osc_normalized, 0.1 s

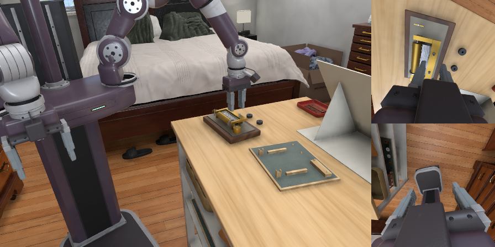R 336 -113 184, 0 0 -100, 0 -100 0, 94. L 255 556 90, 0 0 -100, 18 98 0, 37. Base. Camera 925 -123 505, -75 49 -45, 58 81 -7

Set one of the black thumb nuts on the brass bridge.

[0.000, 0.000, 0.000, 0.000, 0.000, 0.000, -1.00, -0.014, 0.105, -0.001, 0.001, 0.000, 0.143, 0.20, 0.000, 0.000, 0.000]
